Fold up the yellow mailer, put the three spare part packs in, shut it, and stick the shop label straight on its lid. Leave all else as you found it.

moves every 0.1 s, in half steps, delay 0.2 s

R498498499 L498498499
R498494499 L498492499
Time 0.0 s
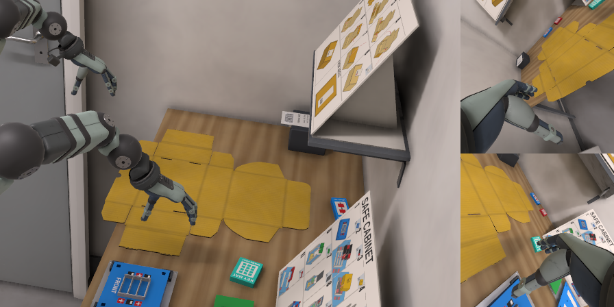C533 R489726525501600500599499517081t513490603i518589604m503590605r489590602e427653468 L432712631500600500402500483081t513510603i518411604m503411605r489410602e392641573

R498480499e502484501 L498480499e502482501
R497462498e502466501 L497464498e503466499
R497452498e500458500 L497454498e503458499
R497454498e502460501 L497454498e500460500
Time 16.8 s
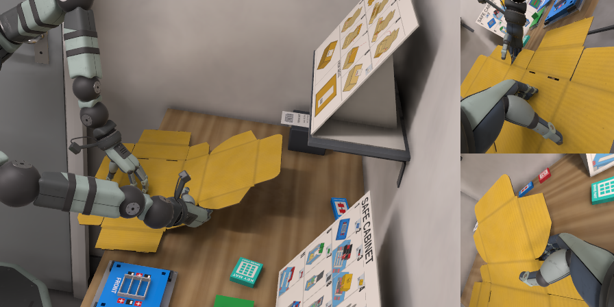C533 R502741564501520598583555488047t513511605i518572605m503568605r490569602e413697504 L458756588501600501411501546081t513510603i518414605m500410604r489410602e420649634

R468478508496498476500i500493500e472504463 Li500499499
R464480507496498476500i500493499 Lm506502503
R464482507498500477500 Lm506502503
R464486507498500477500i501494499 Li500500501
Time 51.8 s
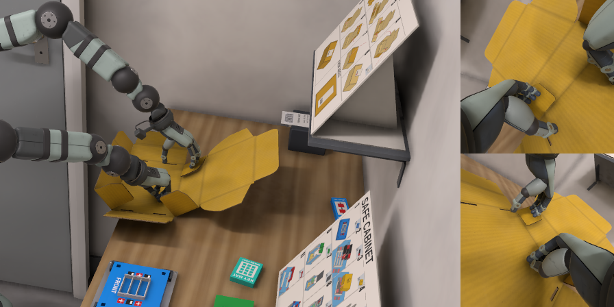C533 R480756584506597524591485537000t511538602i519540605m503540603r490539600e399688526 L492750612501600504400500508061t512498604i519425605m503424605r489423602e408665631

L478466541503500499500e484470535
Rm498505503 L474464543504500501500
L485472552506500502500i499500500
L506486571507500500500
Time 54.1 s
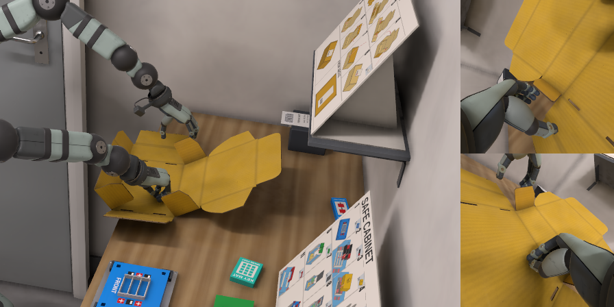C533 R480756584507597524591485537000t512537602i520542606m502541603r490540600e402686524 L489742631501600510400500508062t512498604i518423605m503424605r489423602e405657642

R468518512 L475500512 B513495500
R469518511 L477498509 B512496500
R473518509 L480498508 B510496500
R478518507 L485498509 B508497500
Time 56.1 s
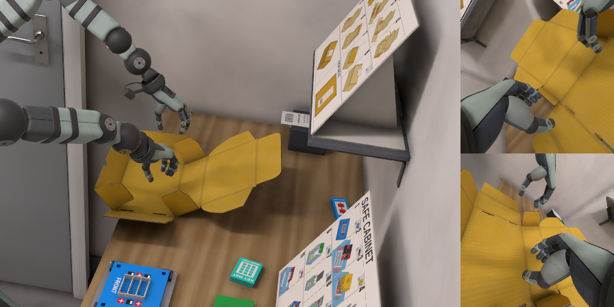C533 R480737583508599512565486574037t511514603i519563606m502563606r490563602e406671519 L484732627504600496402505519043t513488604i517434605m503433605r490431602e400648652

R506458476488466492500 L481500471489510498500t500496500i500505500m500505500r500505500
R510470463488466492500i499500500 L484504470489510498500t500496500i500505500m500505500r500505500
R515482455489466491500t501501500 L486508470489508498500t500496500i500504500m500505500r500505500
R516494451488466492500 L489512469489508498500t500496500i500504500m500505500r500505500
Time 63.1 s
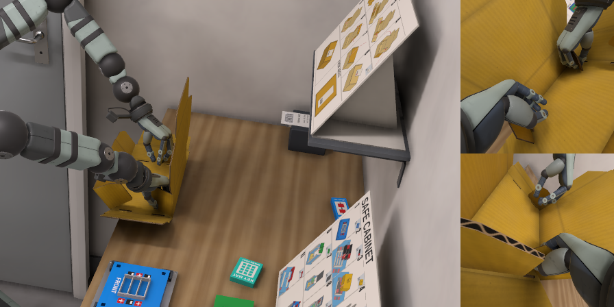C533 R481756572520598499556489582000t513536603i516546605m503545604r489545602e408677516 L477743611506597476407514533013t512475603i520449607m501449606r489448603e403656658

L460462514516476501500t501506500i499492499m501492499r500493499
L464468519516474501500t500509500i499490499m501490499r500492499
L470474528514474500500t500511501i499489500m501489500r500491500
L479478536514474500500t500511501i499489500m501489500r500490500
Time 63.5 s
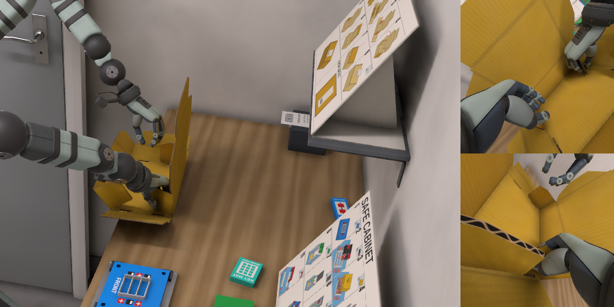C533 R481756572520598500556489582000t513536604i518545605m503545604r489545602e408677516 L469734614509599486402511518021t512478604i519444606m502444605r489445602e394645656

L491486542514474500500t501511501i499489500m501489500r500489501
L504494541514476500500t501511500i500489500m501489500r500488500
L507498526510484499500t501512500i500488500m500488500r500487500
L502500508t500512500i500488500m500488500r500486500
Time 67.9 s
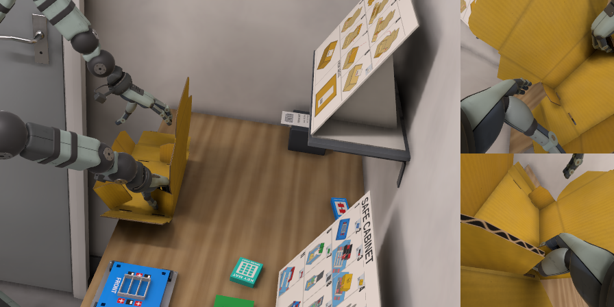C533 R481756572520598499556489582000t513536603i518545605m504545604r489545602e408677516 L467731625511599500401511497081t511530590i518391591m503391592r489391590e391632629

L491504499
L472514499499502494500
Rt505524489 L456522498499504490500
L449526498500504488500
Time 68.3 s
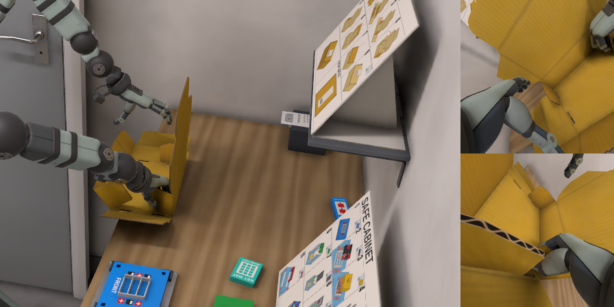C533 R481756572520598500556489582000t513536603i518545605m504545604r489545602e408677516 L464732625512599500401512498081t512531589i518390589m503389591r490389588e390632630

L459528497500502486500
L481534497500502481500
L497542498500500478500
L504544498499500476500
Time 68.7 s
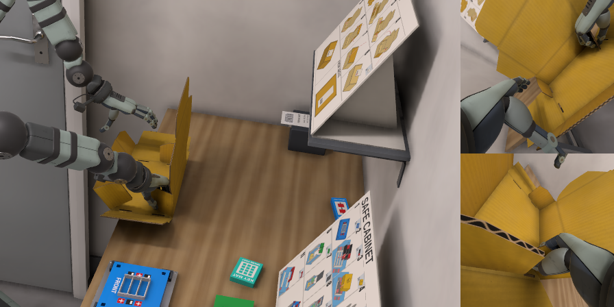C533 R481756572520598499556489582000t513535604i518545605m504545604r489545602e408677516 L457738625524597500403524500081t512531589i518390589m503389591r490389588e393634633

L507534497497500479500
L516516498491498492500
L524498496484500502500
R496520492 L527492496482502505500
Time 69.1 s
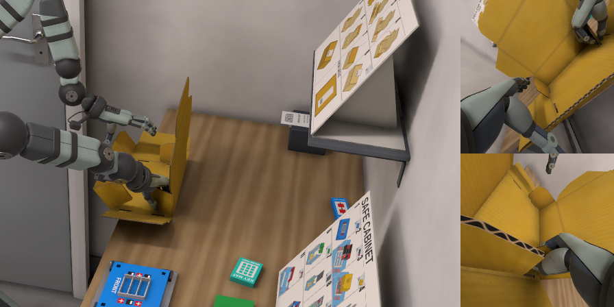C533 R481756572520598499556489582000t513536604i518545605m504545604r489545602e408677516 L459746625536593497407536498081t512531589i518390589m503389591r490389588e401643638

L525492498483500503500
L527492499483500503500t500500499
L527492499481502507500
L523496501475502510500
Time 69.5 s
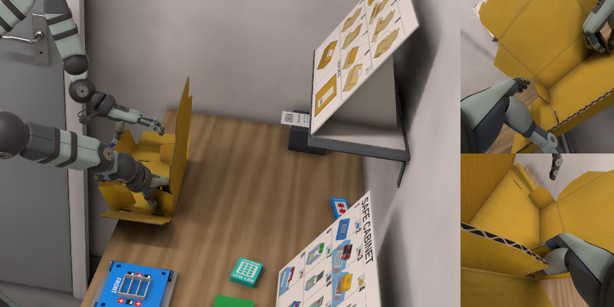C533 R481756572520598499556489582000t513535604i518545605m504545604r489545602e408677516 L465744624533593483405532494081t513531589i518390589m503389591r490389588e400644644

L519498503470504514500
L517496507469506515500t501500500
L514496507472504513500
L508498503
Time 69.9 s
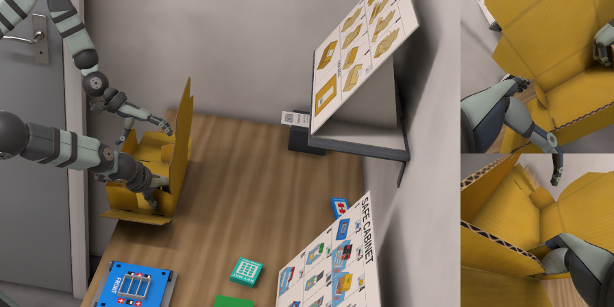C533 R481756572520598499556489582000t513535604i518545605m504545604r489545602e408677516 L469743625524590464403522491081t513531588i518390589m503389591r490389588e398647653

hold
L501498496500500500500t500500501
hold
Lt499500501
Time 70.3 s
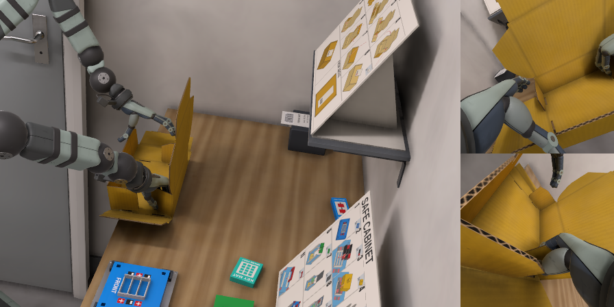C533 R481756572520598499556489582000t513535604i518545605m504545604r489545602e408677516 L470743625521589458402518490081t514531588i518390589m503389591r490389588e398648655

L502500497499502502500
L507498490496504502500
L510498485494504506500t499500500
L509498482494506506500t498500500
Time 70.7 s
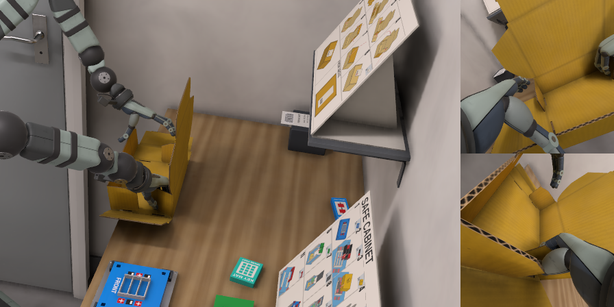C533 R481756572520598499556489582000t513535604i518545605m504545604r489545602e408677516 L470742624519588457402518492081t513531589i518390589m503389591r490389588e398649655

Rt505524487i498480489 L510500485496506507500t499500500
L508504491498506511500
L504508493499506509500
L503506492499504504500t501499500
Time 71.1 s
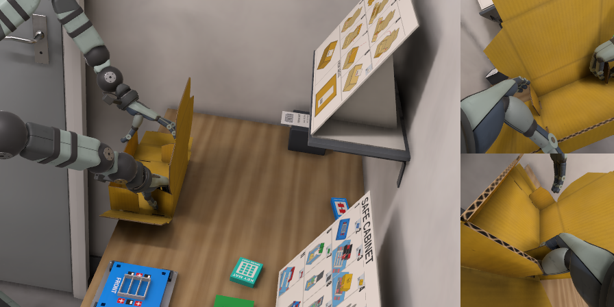C533 R481756572520598499556489582000t513535604i518545605m504545604r489545602e408677516 L472743622511587453401510496081t511532589i518390589m503389591r490389588e400650654

L499502490501500503500
L499502487501500503500
L499502487
L499508490501502503500t501500500
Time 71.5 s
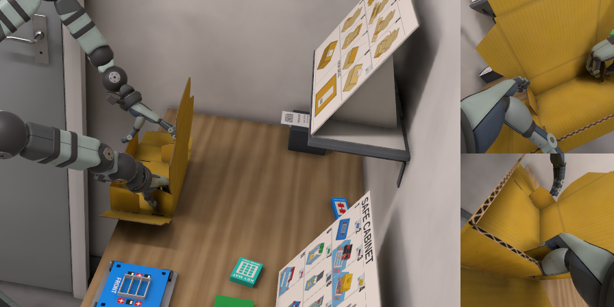C533 R481756572520598499556489582000t513535604i518545605m504545604r489545602e408677516 L472743620508588452400507498081t511531589i518390589m503389591r490389588e401650653

L499510490
Lt502500500
hold
Lt502500501
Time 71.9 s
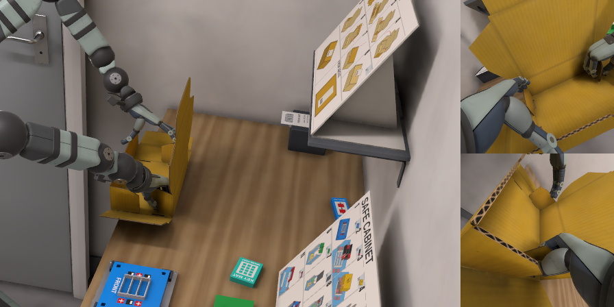C533 R481756572520598499556489582000t513535604i518545605m504545604r489545602e408677516 L472744619505588453400505499081t512531589i518390589m503389591r489389588e402650652

hold
L499506494
L500510493r500501500
L498510492
L498510492
Lt501499500
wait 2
L499512494r501501501
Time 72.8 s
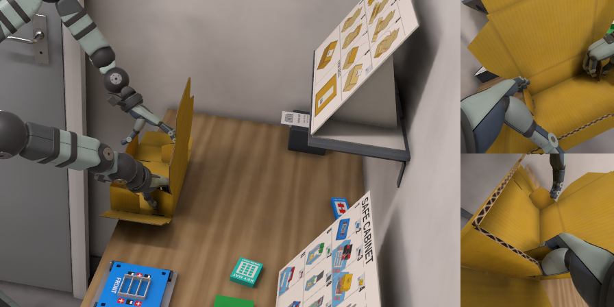C533 R481756572520598499556489582000t513535604i518545605m504545604r489545602e408677516 L472744619505588452400505499081t514531588i518390589m503389591r489389587e402650652

hold
L497512493
Rt506524488 Lr501501501
hold
Lr501501502
Rt504518492i498485493m500493497r501496498 L500512493t499498503i500502502m500502502r500503503
R496516495t501506498i499495498m500498499r500499500 Lt499497503m500501501r500502502
R496512495t500499500i499500500m500501500r500501500 Lt499493505i500504503m500502501
R495508497i498501500 Lt499490507i500505503m500503501
R498504496i500501500m500501500r500501500 L500514493t499491506
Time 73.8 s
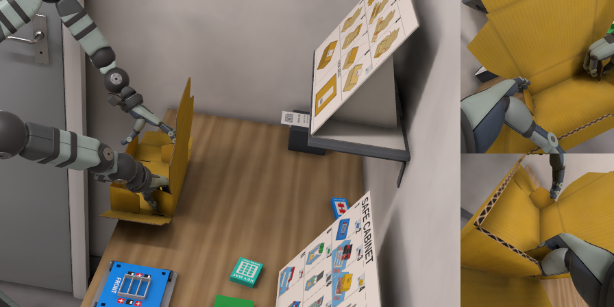C533 R481756572520598499557489582000t513534604i519545605m504545604r489545602e408677516 L472744619505588453400505499081t514531589i518391591m503390592r489389588e402651652

R497500498t501499500i500501500m500501500 Lt499492506i500502501
R497492498500498500500t501497500i500503500m500503500r500503500 Lt499494504
R494474491497484501500t500492500i500507500m500508500r500505500 Lt499495504i500499499m500499500r500506505
R492456483494470501500t500487500i500510500m500510500r501511499 Lt500497503i500498499
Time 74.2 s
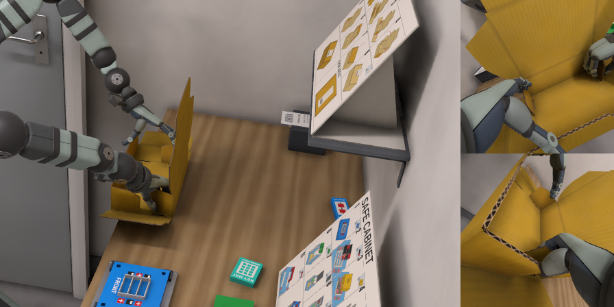C533 R480755571519598499556490582003t513532604i518547605m504548605r489548602e408676515 L472744619504588453400505499081t513530590i517396593m504393593r489390589e402651652

R491446477493464500500t499490500r501508500 Lt499498502i500497499
R488446478492464502500t500495500m499504501r500506500
R494444484494472501500t500499500i500502500 Lt499499500
R498440489497480501500r500501500 Li500499499m498499499
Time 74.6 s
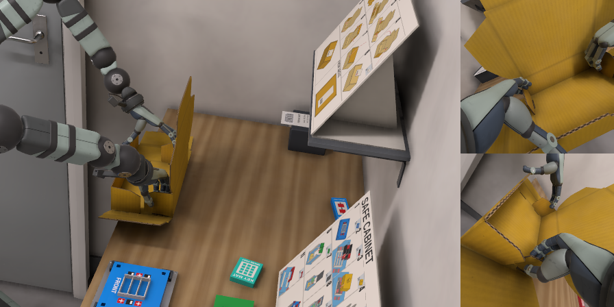C533 R479746568519598498538494592023t513521604i518556605m504557605r490557602e406670513 L472744619505588453400505499081t513529591i518393592m505392593r488393592e402651652

R498438492497486501500
R500442493497488501500 Lt500499500
R499464494 Lt500499501
Lm498499500
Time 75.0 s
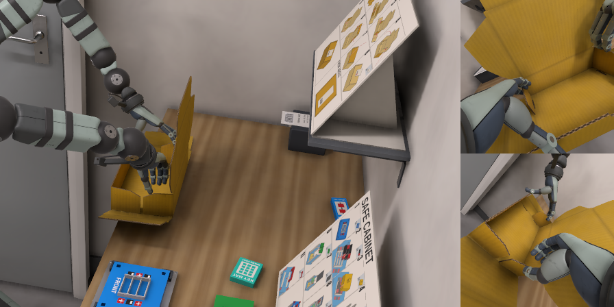C533 R478733566519598498524497597024t513521604i518557605m503557606r490558602e403664513 L472744618505588453400505499081t513530590i518392591m505392592r488393592e402651652

Lt500498502i500501500m498500500r501497497
Lr501503501
Lm498500500
hold
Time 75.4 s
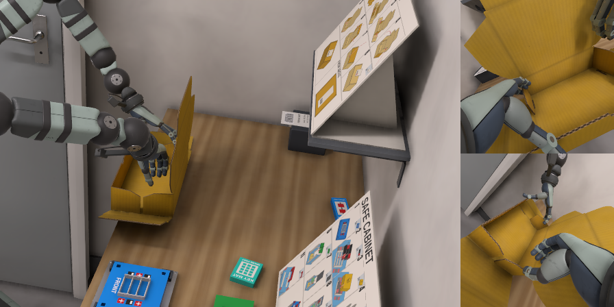C533 R478730565519598498522498598024t513521604i518557605m503557606r490558602e403664512 L472744619505588453400505499081t513530590i518392591m505391592r488392591e402651652

R501500498
R501502498 Lt499498502
R500502500
hold
